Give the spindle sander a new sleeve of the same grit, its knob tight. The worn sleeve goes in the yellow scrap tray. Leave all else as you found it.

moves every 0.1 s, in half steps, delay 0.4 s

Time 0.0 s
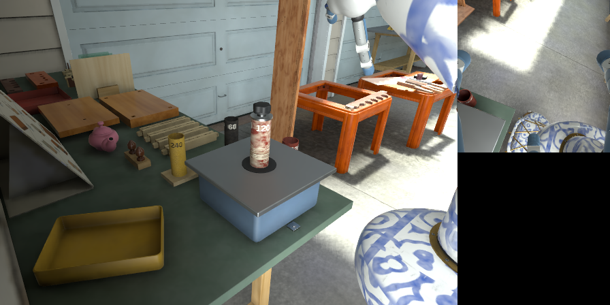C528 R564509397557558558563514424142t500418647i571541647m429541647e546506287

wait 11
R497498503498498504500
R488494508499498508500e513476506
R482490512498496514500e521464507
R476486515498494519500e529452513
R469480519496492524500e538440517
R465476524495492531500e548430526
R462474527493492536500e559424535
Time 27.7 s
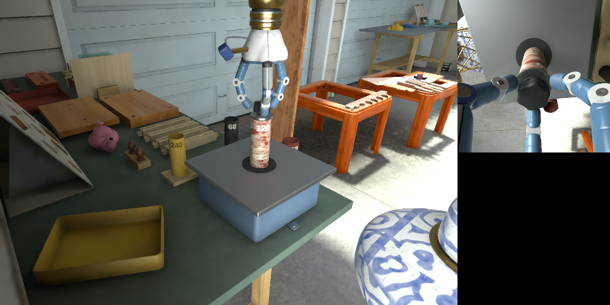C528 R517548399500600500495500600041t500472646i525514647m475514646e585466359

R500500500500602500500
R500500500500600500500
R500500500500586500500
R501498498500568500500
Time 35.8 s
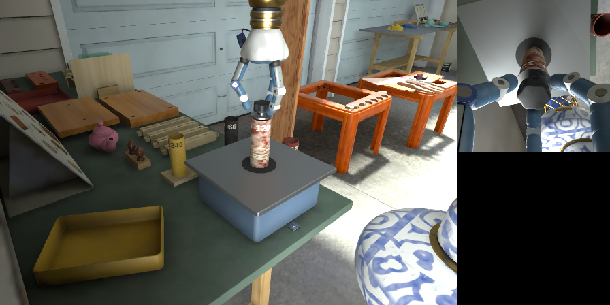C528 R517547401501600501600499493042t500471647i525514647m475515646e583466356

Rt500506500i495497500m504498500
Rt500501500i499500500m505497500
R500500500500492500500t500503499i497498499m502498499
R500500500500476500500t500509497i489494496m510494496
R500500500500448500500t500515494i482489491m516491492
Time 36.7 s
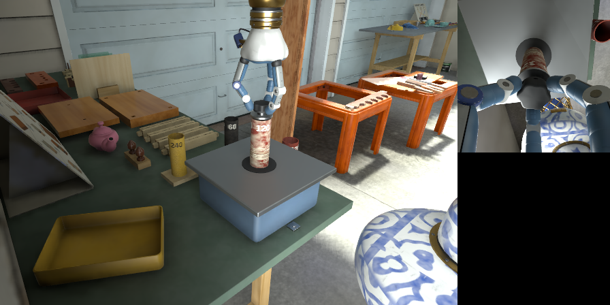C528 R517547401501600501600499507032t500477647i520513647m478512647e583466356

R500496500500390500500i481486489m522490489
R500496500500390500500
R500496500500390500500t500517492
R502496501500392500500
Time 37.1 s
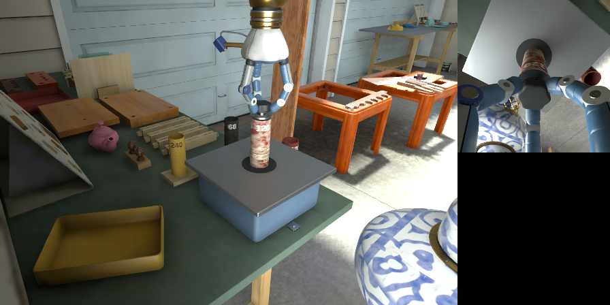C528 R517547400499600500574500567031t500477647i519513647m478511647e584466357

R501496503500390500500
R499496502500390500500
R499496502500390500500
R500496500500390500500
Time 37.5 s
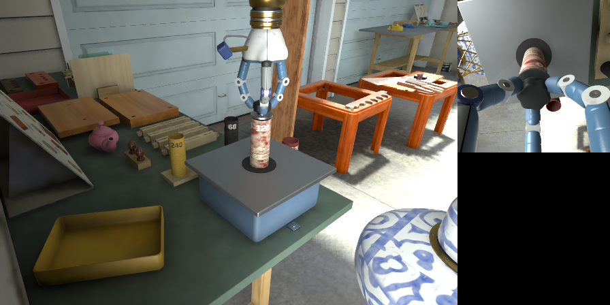C528 R518547399500600500490500599030t500477647i519512647m479511647e586466359

R500496500500390500500e511504516
R500496500500390500500
R499496502500390500500i481486489m522491489
R500496500500390500500
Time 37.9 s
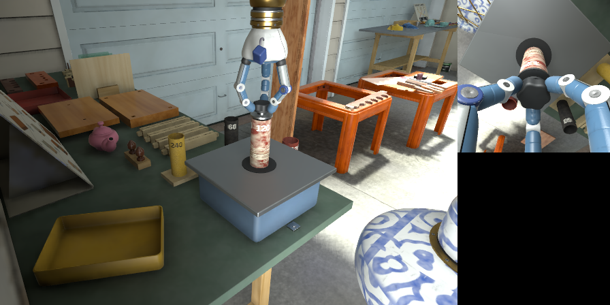C528 R519547399499600500420500560030t500477647i520512647m479511646e587466360

R500496500500390500500
R498496499500392500500
R498496499500392500500
R500494500500390500500e513508525
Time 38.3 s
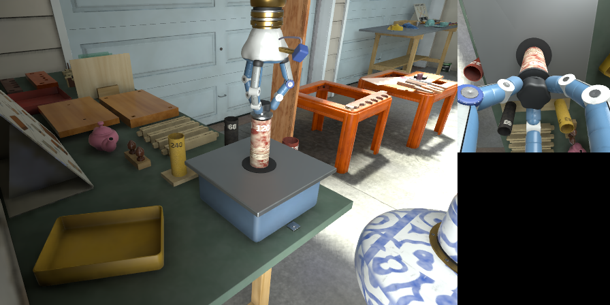C528 R520547400500600499402500480030t500477647i520511647m480511646e589467363

R500492500500390500500
R500492500500400500500
R499490497500418500500
R499490497500444500500
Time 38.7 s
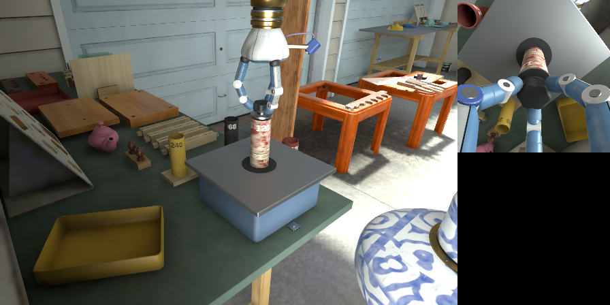C528 R520547401500600500448500415030t500477647i520511647m480512646e590468367

R500490500500476500500
hold
hold
Rt500513495i484489492m515492493
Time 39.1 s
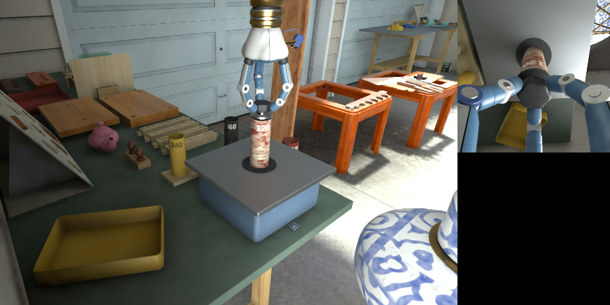C528 R519547402501600500514499401030t500477647i521511647m480512646e593470372

R501492498502504501500t500504499i494496498m505497498
R501494498502518501500t500499500i501500500m499500500
R500494500499538502500t500499500i501501500m499501500
R500496500500568500500t500499499i501502499m498501499
R501500498500596500500t500498499i500502499
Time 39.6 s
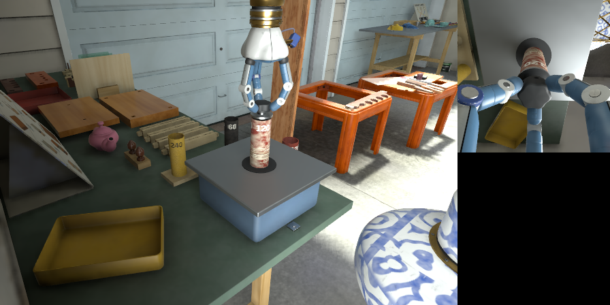C528 R519547402501600500520499402030t500477647i521511647m480512647e593470373

R501504498500606500500t500496499i503503499m496502499
R502502501500608500500t500496500i503502500m497501501
R500502500500608500500i502501500m497501501
R500502500500608500500t500499500
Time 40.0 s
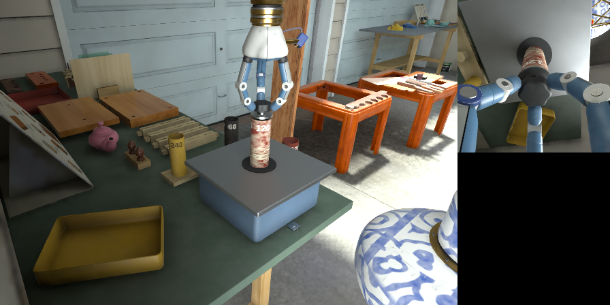C528 R519546402500600500498500400035t500475647i524512648m479514647e592469370

R502502501500608500500
R502502501500608500500i499500500
R500502500500610500500
R500502500500608500500
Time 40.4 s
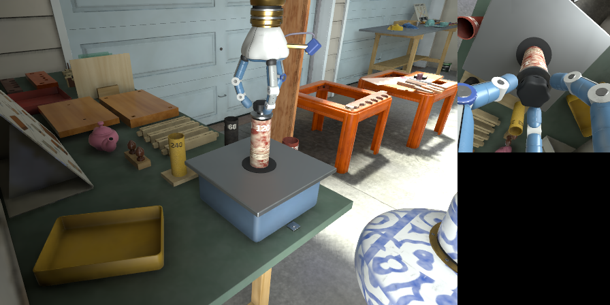C528 R519547401500600500421500439042t500471647i526514647m475515647e590467365

R500500500500608500500e498498495
R500500500499608502500
R500500500499608502500
R500498500500610500500
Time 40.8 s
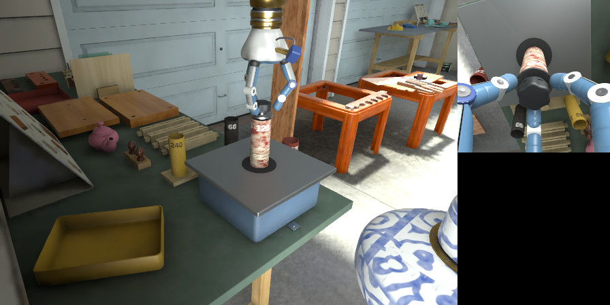C528 R519547400500600500400500507042t500471646i526514647m475515647e587467362

R500498500500608500500
R500500500500610500500
R501500498500608500500
R500500500500608500500
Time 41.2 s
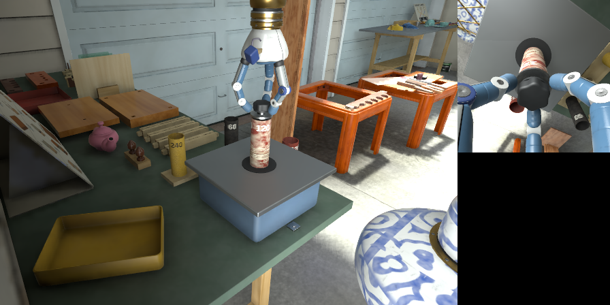C528 R518547399499600500446500584042t500471646i525514647m475515647e587466360

R500500500500608500500
R500498500500608500500
R500498500500608500500
R500500500500610500500
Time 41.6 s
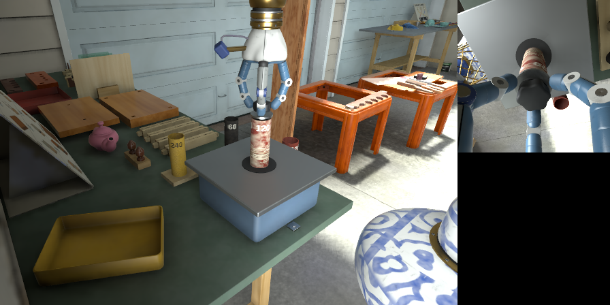C528 R517547400499600500525500597042t500471646i525514647m475515647e585466358

R500500500500608500500
R502498501501606498500
R502498501501590498500
R500500500500568500500
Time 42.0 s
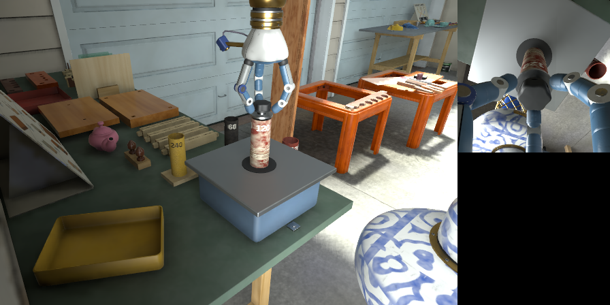C528 R517547401500600500588500547042t500471646i525514647m475515647e584466356

R500500500500540500500
R500500500
hold
hold
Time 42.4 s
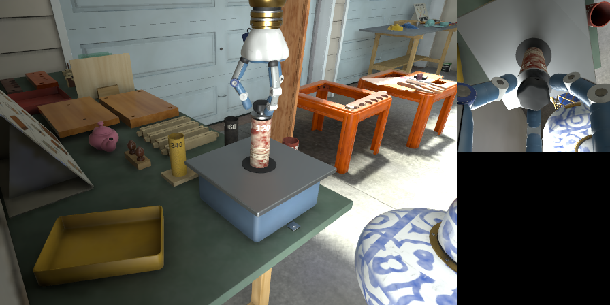C528 R518547402501600501596500473042t500471646i525514647m475515647e583466355

Rt500502500i497498500m503498500
Rt500504500i495497500m505497500
Rt500504501
Rt500504500i495497499m505497499
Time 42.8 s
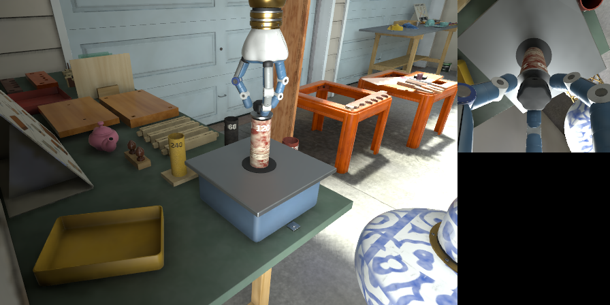C528 R518547402501600500590500457042t500471646i525514647m475515647e582466355

Rt500505500i499500499m501499499
Rt500502499i498499499m502498499
Rt500507497i490494496m510494496
Rt500512494i482490491m518489491
R500500500500498500500t500517493i477487488m523487488
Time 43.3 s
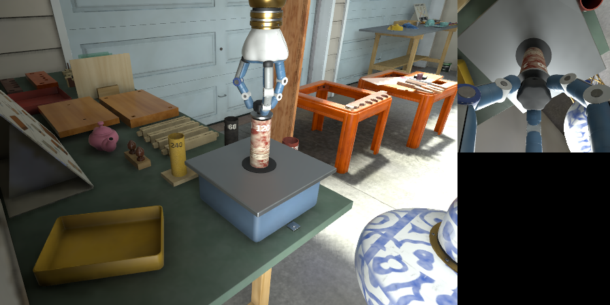C528 R518547402501600500590500457034t500475647i522512647m478513647e583466355

R500498500500484500500t500516493
R500496500500464500500e508500506
R500496500500432500500i479488489
R500496500499406502500
R501494498499394502500
R501494498500390500500
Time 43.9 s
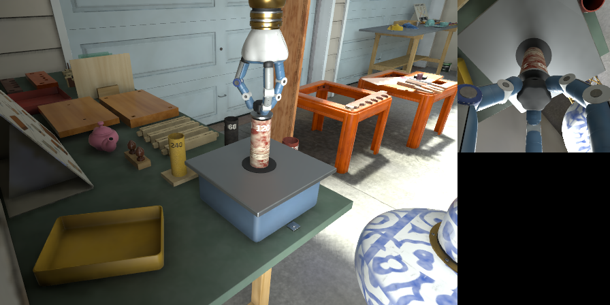C528 R518547402501600500592499461031t500477646i520512646m479512647e582466355

R501494498500390500500i480487489m523490488
R500494500500392500500
R500494500500392500500
R500494500500390500500
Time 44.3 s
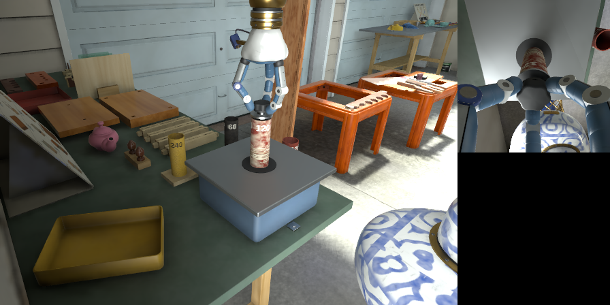C528 R517547401500600500599500514031t500477646i519512646m479511647e584466356

R500494500499390502500
R500494500499390502500
R500494500500390500500e510502513
R500494500500390500500i481487489m524491488
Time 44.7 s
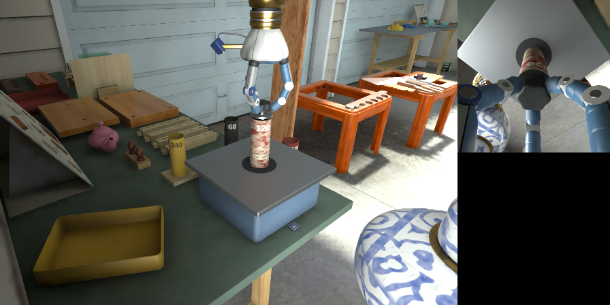C528 R517547400500600500557500582031t500477646i520512646m479511647e585466358

R500496500500392500500
R500496500500392500500
R500494500500392500500
R500498500500390500500
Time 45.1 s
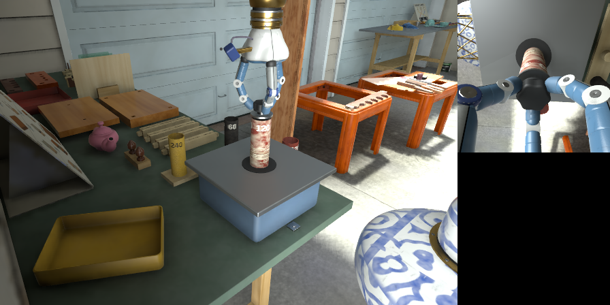C528 R518547399499600500468500595030t500477646i519512646m479511647e586466359

R500500500500390500500
R500500500500392500500
R500500500500392500500e509506519
R500500500500392500500
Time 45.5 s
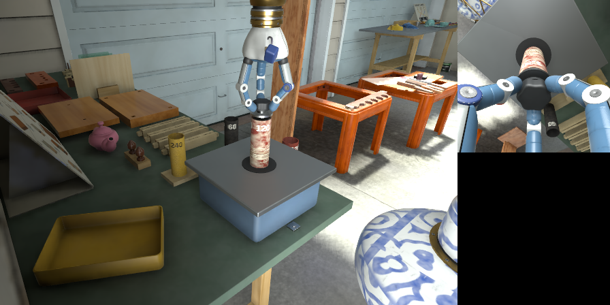C528 R519547399499600500413500550030t500477646i520511646m480512647e588466361

R500498500500392500500
R500498500501392498500
R500498500500390500500i479489489m521489489
R500496500500394500500
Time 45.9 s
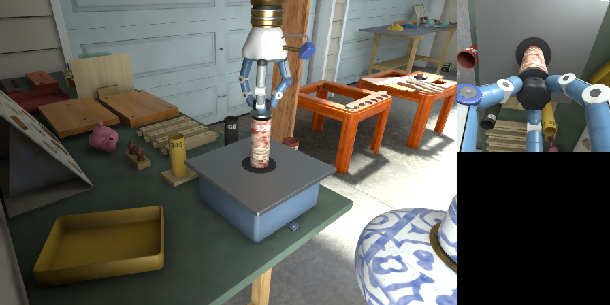C528 R520547400500600499408500460030t500477646i521511646m480512646e589467364

R500494500500408500500e514508524
R500496500500430500500
R500498500500462500500
R501498498500488500500
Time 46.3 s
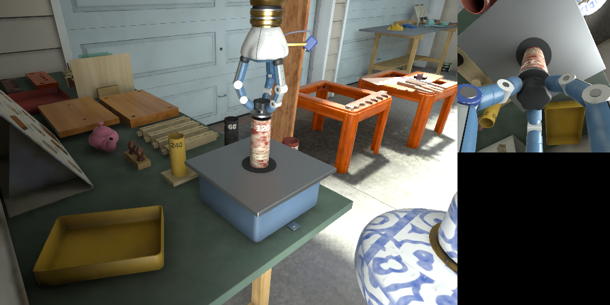C528 R519546401501600500457500410030t500477646i521511646m480512646e591468368

hold
hold
R513482499500500500500
R532468497
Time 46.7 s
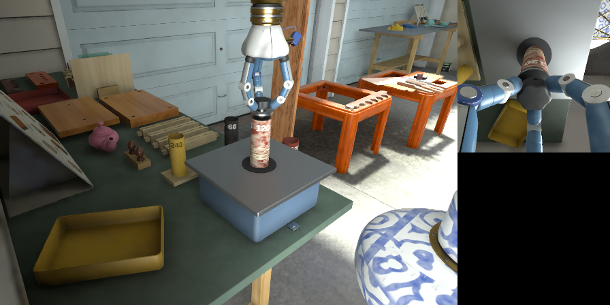C528 R519546402501600500519500402030t500477646i521511646m480512647e593470372

R563474495
R590492494
R598516491500494500500
R590538490498486499500i478489489
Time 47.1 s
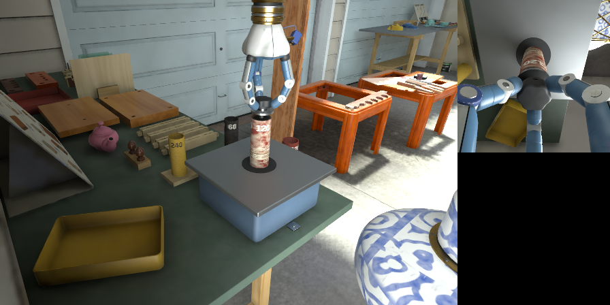C528 R520544402501600500520500402030t500477646i521511646m480512647e594469370

R564566494499478497500
R541588496499472497500
R525598498501468498500
R513598499500468500500
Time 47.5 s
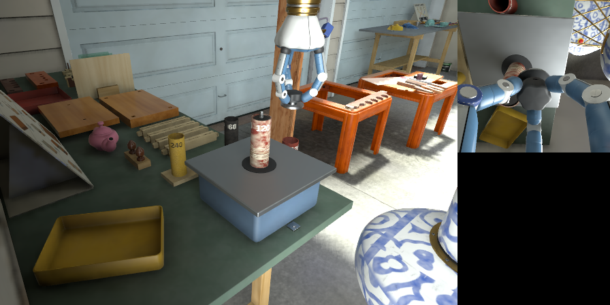C528 R537543400500600501522501402030t500477646i521511646m480512646e600462350

R503584497500472500500
R503564499502480501500
R501544498
R500530500
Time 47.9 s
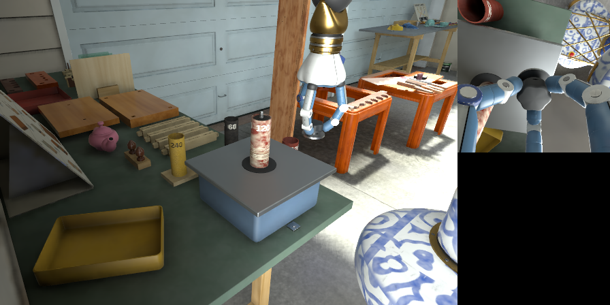C528 R547560399501600500540500408030t500477646i520511646m480512647e600462349

R499516502
hold
hold
hold
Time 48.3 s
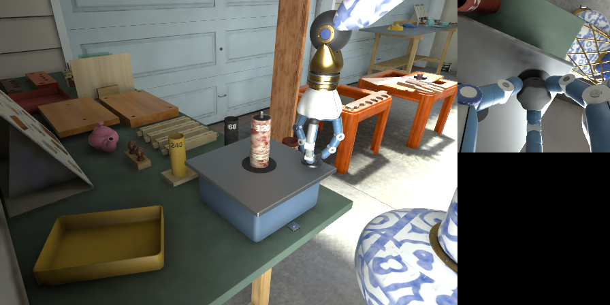C528 R548576399501600500554500416030t500477646i520512646m480512647e604466363

Rt500508497i489494495m512494495
Rt500499500i499500500m501500500
Ri501500500m499500500
Rt500499500i501501500m499501500
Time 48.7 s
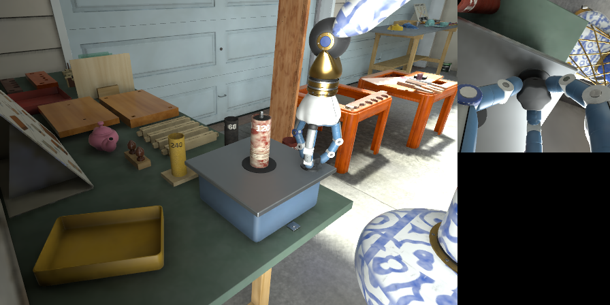C528 R548578399501600500553500415032t500476646i521512647m479512647e604466365

Rt500498500i501501500m499501500
Rt500498500i502501500m498501500
Rt500491500i508505500m492505500
Rt500486500i512507500m488507500
Rt500489500
Rt500494500
Rt500498500
hold
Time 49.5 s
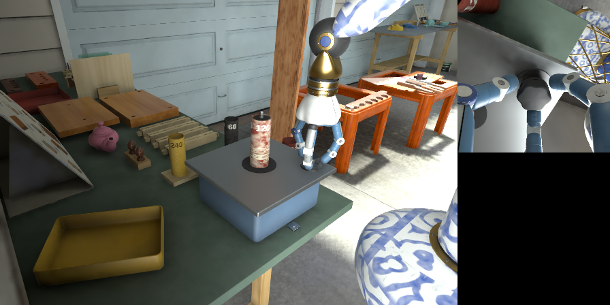C528 R548578399501600500553500415040t500472646i524514647m476514647e604466365

R500486500
R500458500
R502430501
R502410501e497482429
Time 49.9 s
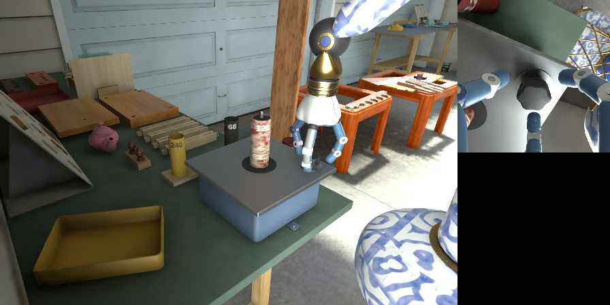C528 R548578399501600500553500415063t500461647i535520647m466520647e604466365

R497404501e503486440
R494408499e523496473
R485414500503500503500e540502503
R462422503508500512500e534502507
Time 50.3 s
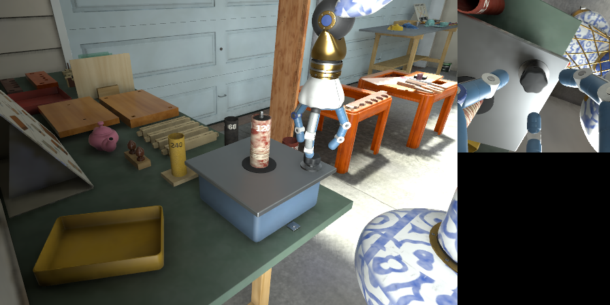C528 R548567399500600501553501415064t500460647i535520647m465520647e603464357

R436440502512500518500e509500500
R412468505516500523500e483498490
R407494507519502526500e465496480
R414520506517502525500
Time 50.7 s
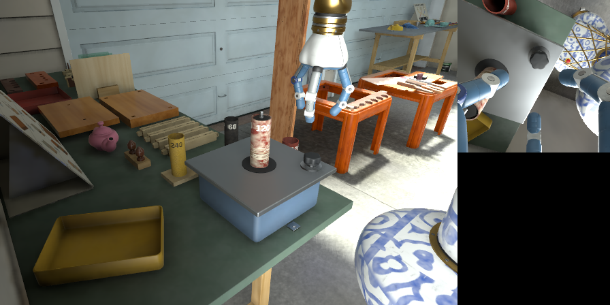C528 R546549400499600502553502415064t500460647i535520647m465520647e608462349

R432540505513500519500
R463556505508500512500
R487564505506502507500e442504463
R498560504
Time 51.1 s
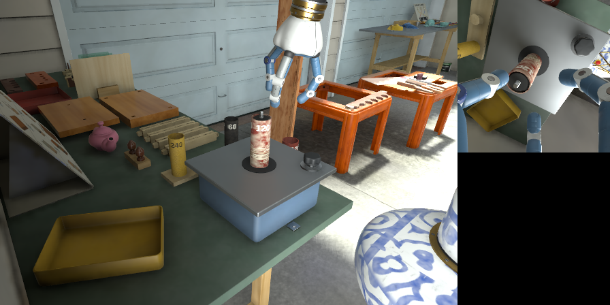C528 R526542401482597515551523417064t500460647i535520647m465520647e605462347

R501548503
R500524500
hold
R502500501
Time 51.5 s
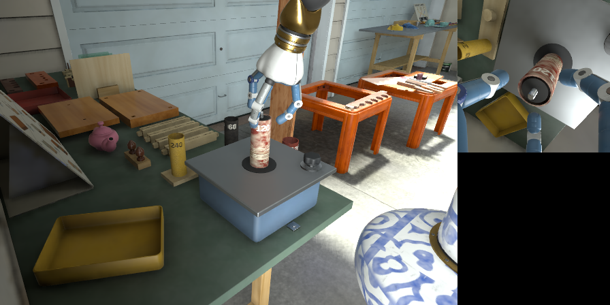C528 R519554401475595520548530418064t500460647i535520647m465520647e590462337

hold
Rt500504500i496498500m504497500
Rt500505500i495497500m505497500
Rt500505500
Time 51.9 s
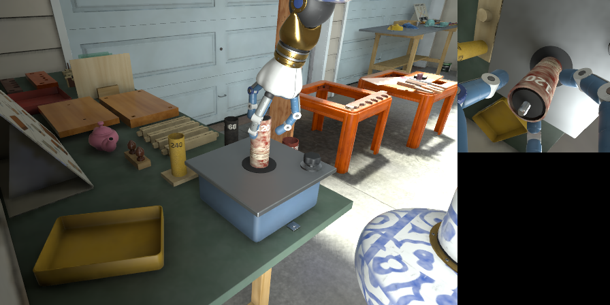C528 R519559401475594521548531418064t500460647i535520647m465520647e585463335

Rt500505500i495497500m505497500
Rt500505500i495497500m505497500
Rt500505500i495497500m505497500
Rt500505500i495497500m505497500
Rt500505500i495497500m505497500
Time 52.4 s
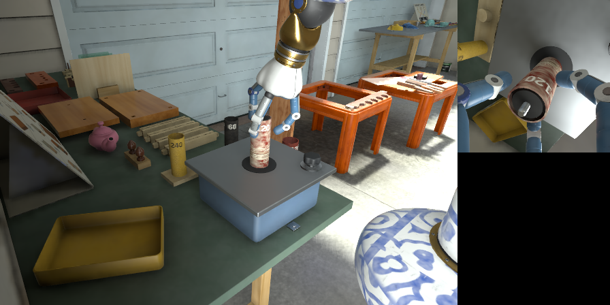C528 R519559402475594521548531418056t500464647i532518647m469518647e585463335

Rt500499500i498499500m501499500
Rt500503499i495497498m505497498
Rt500507497i491495496m510494495
Rt500510497i488494495m513493495
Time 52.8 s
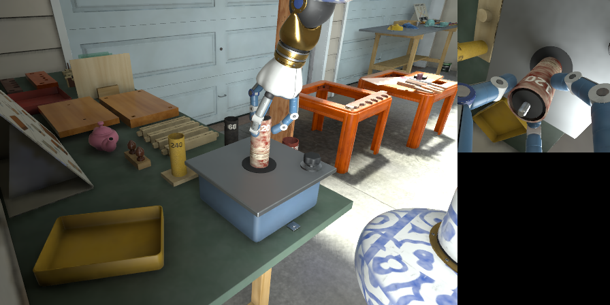C528 R519559402475594521548531418042t500471647i525515647m475515647e585463335

R500490500
R500464500
R498438499
R498422499m512493495
R498416499e570498549
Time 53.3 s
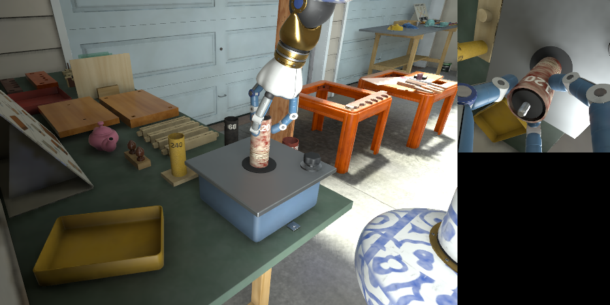C528 R519558402475595521548531418039t500472646i524513647m476514647e585463335

R499412502e551502534
R499410502e535502520
R498412499e523502512
R491416496e504500502
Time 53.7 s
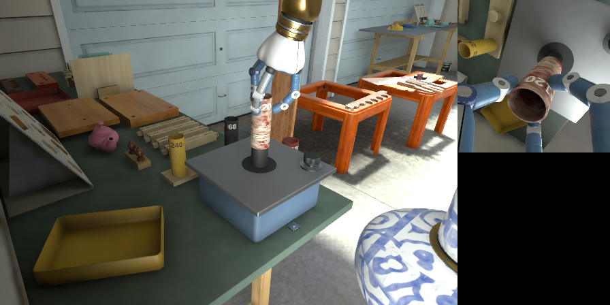C528 R519547401475594521548531418039t500472646i524514647m476514647e596461341

R468434483e468496479
R441460469
R419492460
R410514456e392514428
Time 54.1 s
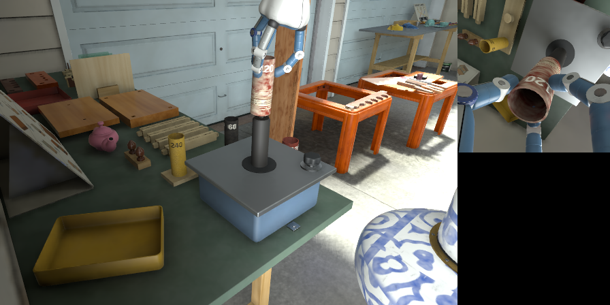C528 R519525402474594521548531418039t500472646i524513647m476514647e605462347

R406526456e402524445
R408528457499498502500
R406528456
R405528453
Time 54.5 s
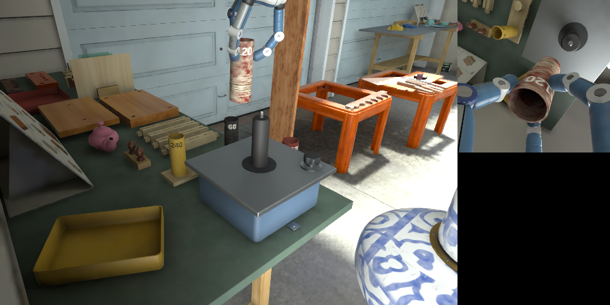C528 R505519395475595521548531418039t500472646i524513647m476514647e591462337

R405526453
R404524455
R404526455
R407528454
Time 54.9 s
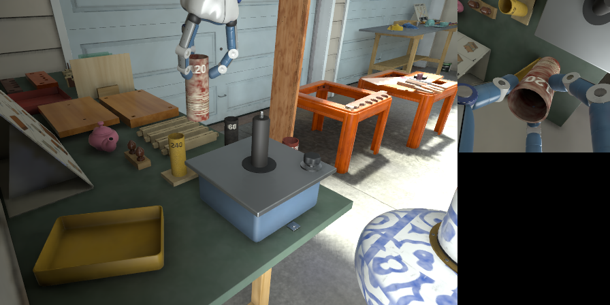C528 R487524386475595520549530418039t500472646i524513647m476514647e571468327

R409534455
R414542457
R420556462
R432570470
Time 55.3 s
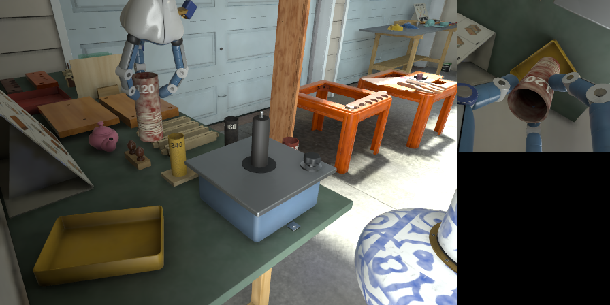C528 R464531375475595520549530418039t500472646i524513647m476514647e553478323

R448584479
R465594484
R484598493
R495596498
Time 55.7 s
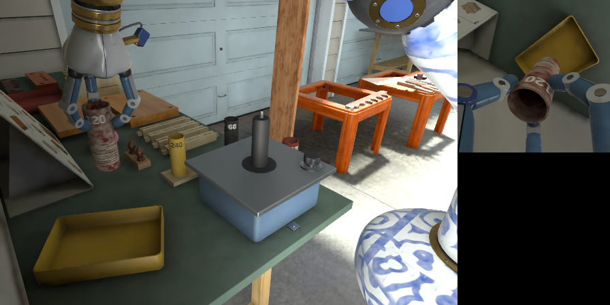C528 R446542366475595521549530418039t500472646i524513647m476514647e539492324

R498578499
R500554500
R499526502
hold
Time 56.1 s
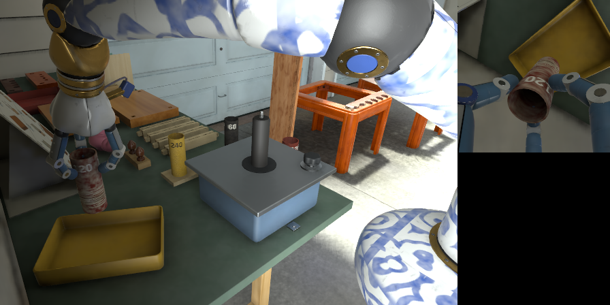C528 R439563363475595520549530418039t500472646i524513647m476514647e532502322

hold
hold
hold
R502522501499500497500
